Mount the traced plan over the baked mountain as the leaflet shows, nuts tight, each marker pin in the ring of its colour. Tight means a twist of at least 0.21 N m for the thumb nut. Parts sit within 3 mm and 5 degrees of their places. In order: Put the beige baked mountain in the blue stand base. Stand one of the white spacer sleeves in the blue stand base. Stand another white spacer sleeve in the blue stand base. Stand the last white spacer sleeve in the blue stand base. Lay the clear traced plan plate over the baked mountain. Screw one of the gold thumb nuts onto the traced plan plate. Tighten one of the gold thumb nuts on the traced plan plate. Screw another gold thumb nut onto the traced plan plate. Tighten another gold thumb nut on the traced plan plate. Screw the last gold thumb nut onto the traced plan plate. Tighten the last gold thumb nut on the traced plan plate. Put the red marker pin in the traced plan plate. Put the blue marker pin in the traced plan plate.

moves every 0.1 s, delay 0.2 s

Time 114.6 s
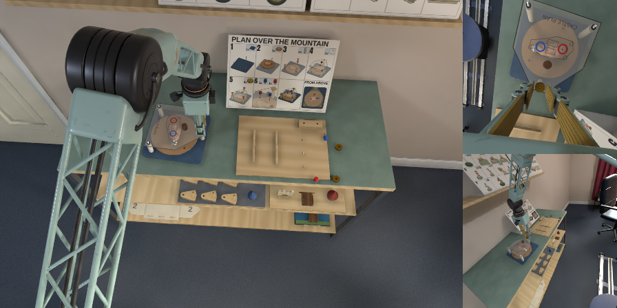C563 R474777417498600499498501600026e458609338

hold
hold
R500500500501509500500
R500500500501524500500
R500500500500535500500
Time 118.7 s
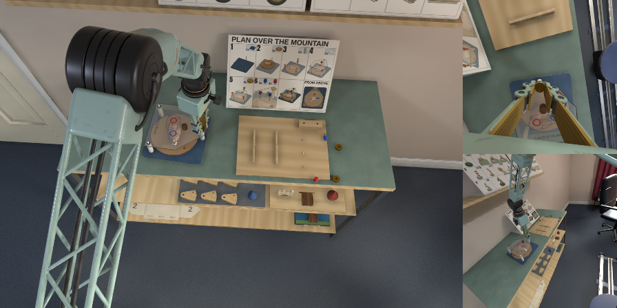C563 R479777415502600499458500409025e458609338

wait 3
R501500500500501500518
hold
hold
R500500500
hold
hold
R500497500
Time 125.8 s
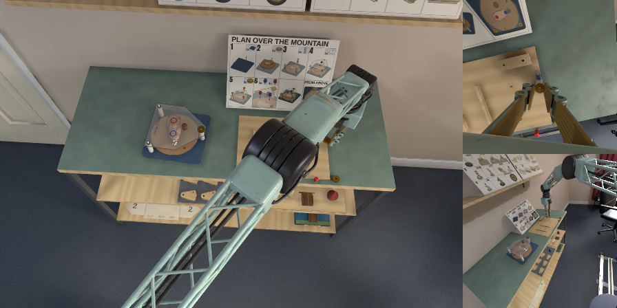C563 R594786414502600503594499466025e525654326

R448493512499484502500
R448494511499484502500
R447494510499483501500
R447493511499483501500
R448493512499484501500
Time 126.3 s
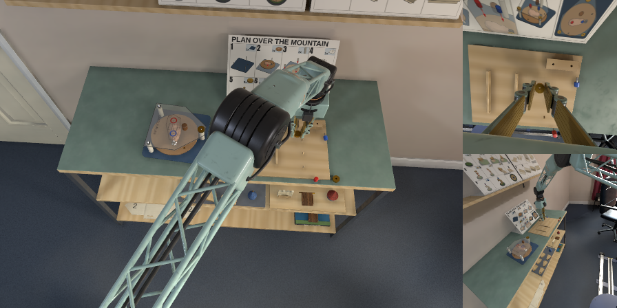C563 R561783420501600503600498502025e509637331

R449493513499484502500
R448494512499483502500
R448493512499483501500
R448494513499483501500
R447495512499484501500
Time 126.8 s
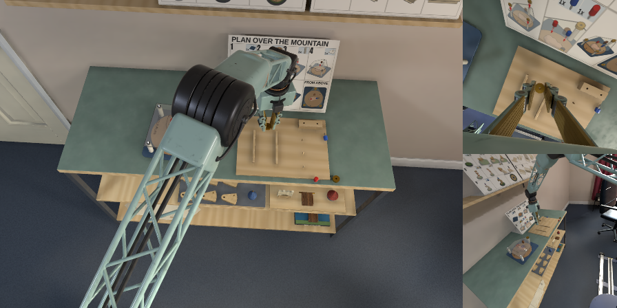C563 R535779426501600503595499530025e492628336

R447496511500484501500
R447495510500483501500
R447494510500483501500
R446492510499484502500
R446492510499484502500
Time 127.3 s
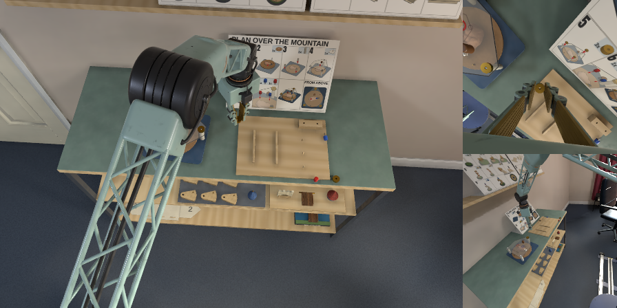C563 R501776432500600502579499561025e475621340

R448494512500483501500
R449495513500483501500
R449494513500483501500
R449495513500483501500
R448495513500484501500
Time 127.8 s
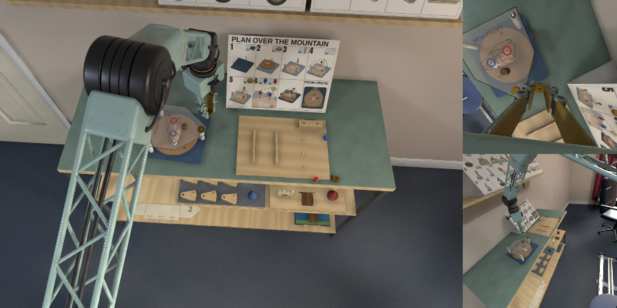C563 R475773437500600501558499582025e457618344

R447495513500484501500
R447496512501483501500
R448496509503483501500
R450496508504484501500
R452498509503486500500
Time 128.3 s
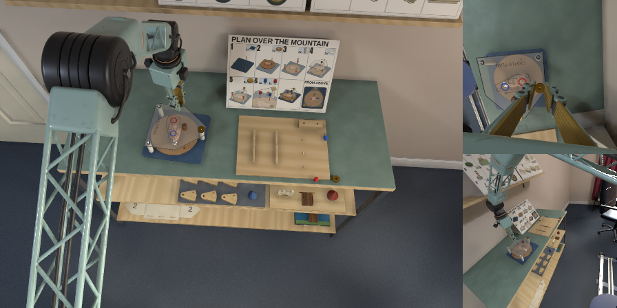C563 R445771442499600502529498596025e439617346

R464502508501489500500
R483507504498495501500
R497506501498499502500
R502505500498500502500
R502503500
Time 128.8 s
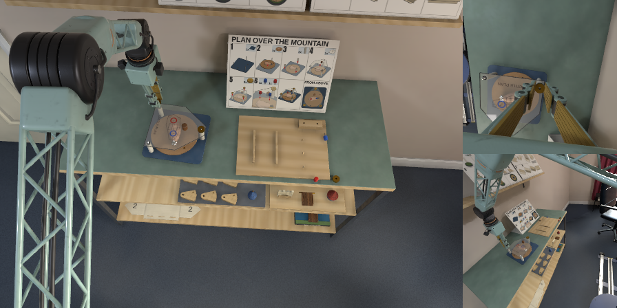C563 R430772445499600502513498599025e430619347

R501503501499500500500
hold
hold
hold
hold
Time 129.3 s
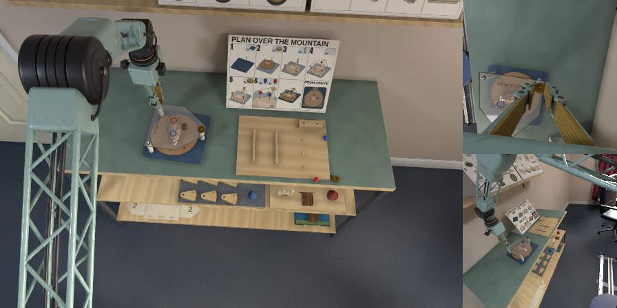C563 R431773445499600501513499599025e431621348

hold
R499501500
R499503499499500501500
R499504499
R499505500
R499505501
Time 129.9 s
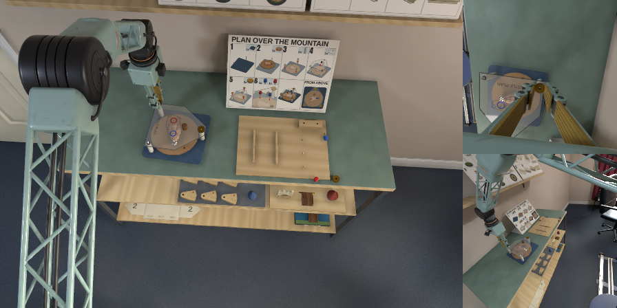C563 R430774445498600500513501599025e431622349

R500506500
R500504500
hold
hold
R500500500
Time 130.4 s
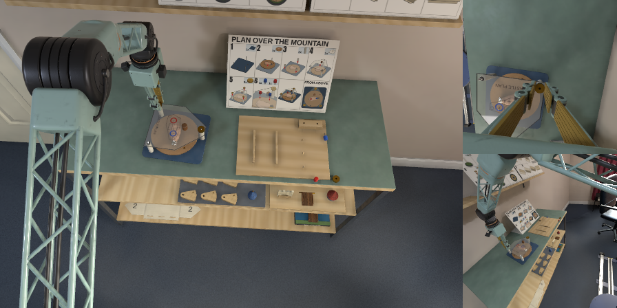C563 R430777445498600500513500599025e431624349

hold
hold
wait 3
R500500500500516500500
R500500501500533500500
R500500501500539500500
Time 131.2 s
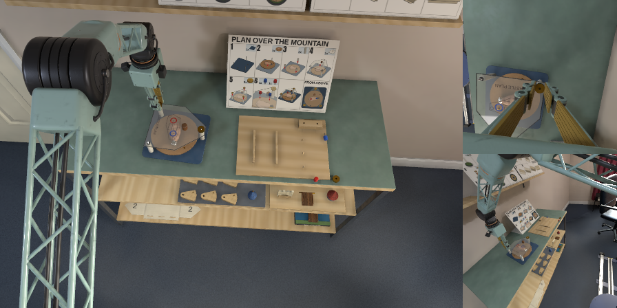C563 R430777445498600500516500599025e431624349

R500500501500539500500
R500500501499539500500
R500499500499539500500
R500499500500539500500
R501499500500539500500
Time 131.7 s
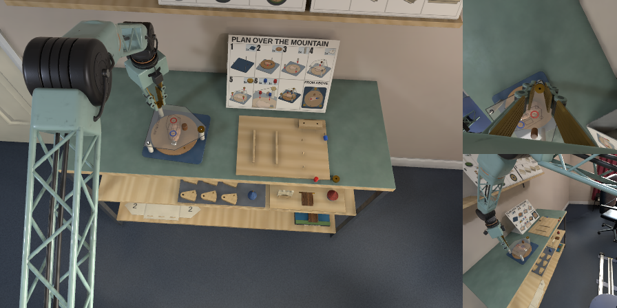C563 R431777447498600501579501561025e431624350

R501500500500539500500
R501500500500539500500
R501500500500539500500
R501500500500539500500
R501500500500539500500
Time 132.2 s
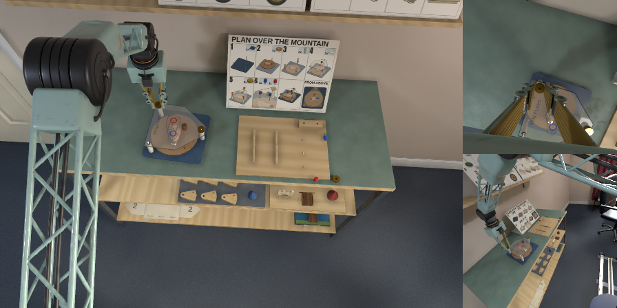C563 R434777448500600502599501483025e431624350

R500500499499539500500
R500500499499539499500
R500499499499539500500
R501499499499539500500
R501499499499539500500
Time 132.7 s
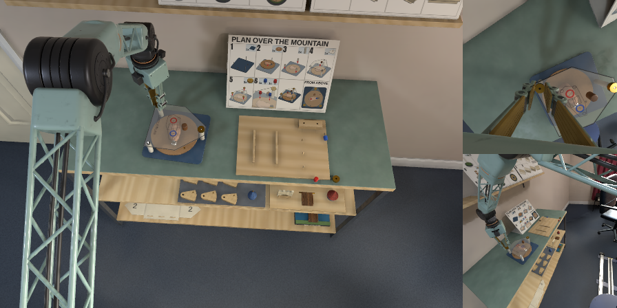C563 R436777446501600501560500420025e431624350

R500499499500539499500
R500499499499539499500
R500499499499538500500
R500499499500539500500
R500499499500539500500
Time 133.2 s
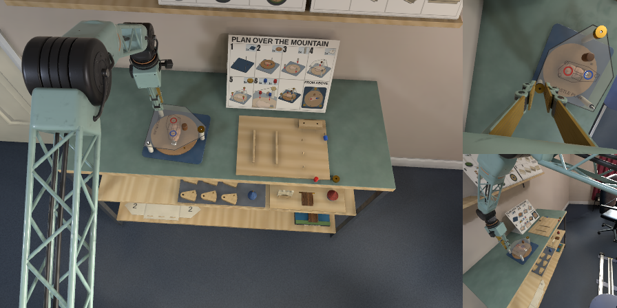C563 R436777444502600500496500400025e431624349

R500499499499539500500
R500499499500539500500
R500500499500539500500
R500500499500539500500
R500500499500538500500
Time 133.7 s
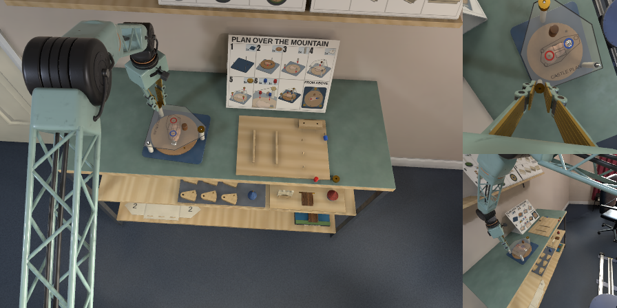C563 R435777442501600498423500436025e431624349

R500499499500535500500
R500499499499522500500
hold
hold
hold
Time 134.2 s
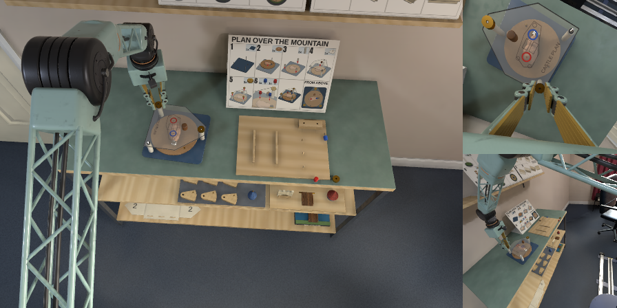C563 R434777441500600498402500480025e431624349

R500499500
hold
hold
R500499500500500500500
R500500500
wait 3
R500500500500500500514
R500500500500500500509
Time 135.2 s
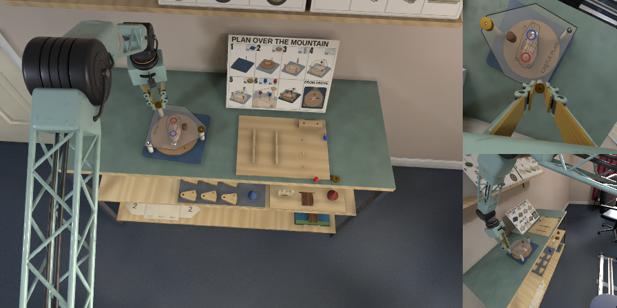C563 R434777441500600498402500480025e431624350

hold
hold
R500500500500496500500
R500500500500482500500
R500500500500468500500
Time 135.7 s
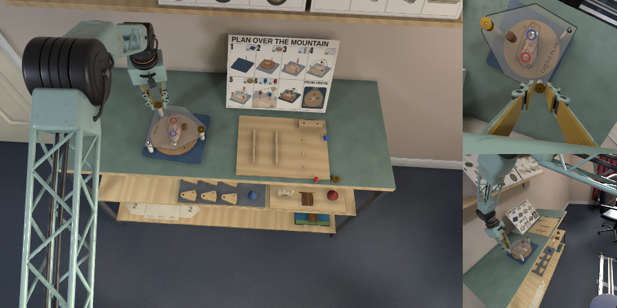C563 R434777441500600498403500477034e431624350

R500500500500461501500
R500500500500460501500
R500500500500460500500
R500500500500459500500
R500500500500460500500
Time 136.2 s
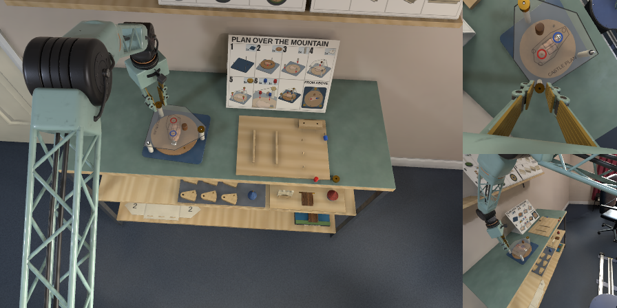C563 R436777442501600498434499424034e431624350

R501501500500460500500
R500500500500460500500
R500500500500460501500
R500500500500460501500
R501500500500460500500
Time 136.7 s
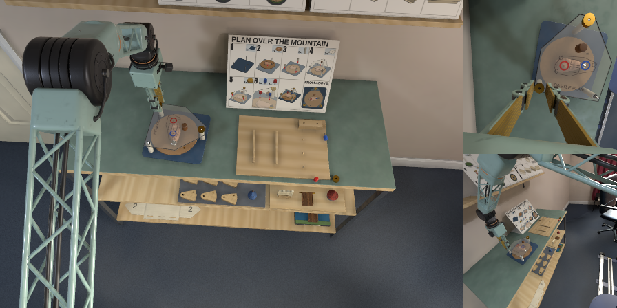C563 R436777444502600500507499400034e431624350

R500500499500460500500
R500500500500460500500
R500500500501459500500
R500500500500460500500
R500500500500460500500
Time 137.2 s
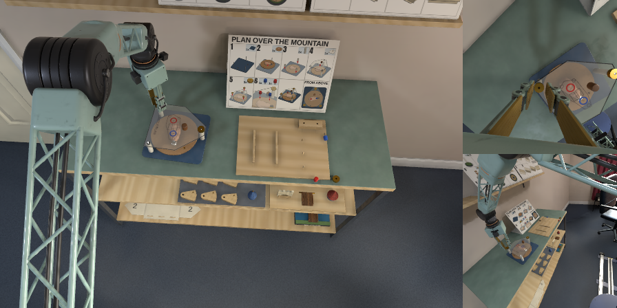C563 R435777446501600501575500434034e431624349

R499501501500460500500
R500500500500460500500
R500499500500460500500
R500500500500460501500
R499501500500460501500
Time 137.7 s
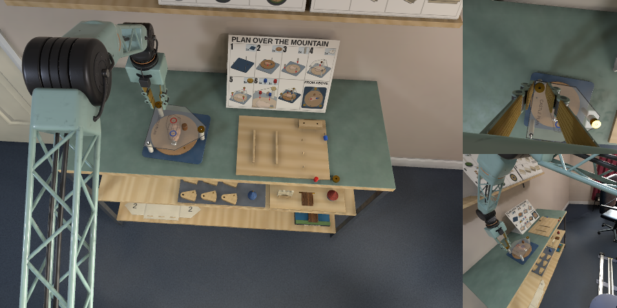C563 R433777447500600502600500506034e431624349

R500501500500460500500
R500500500500460500500
R500499500500460500500
R500500500500459500500
R500500500500459500500
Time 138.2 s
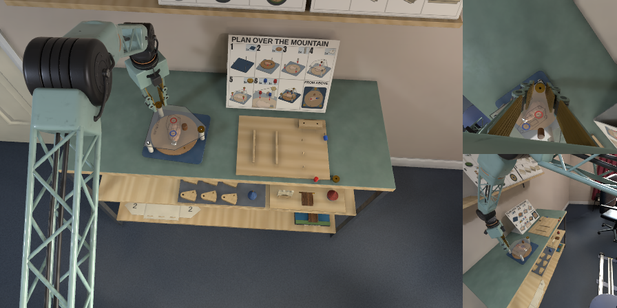C563 R431777446498600501567501574034e431624350

R501500500500460500500
R501500500501460500500
R500501500501460501500
R499500500500460500500
R499500500500460500500
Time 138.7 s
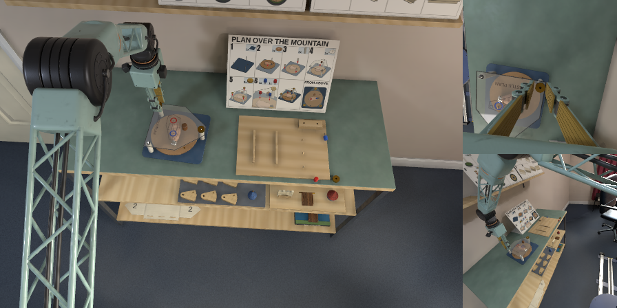C563 R431777444498600500495500600034e431624349

R499500500500460500500
R501500500500460500500
R500500500500461500500
R500500500500474500500
R500500500500490500500
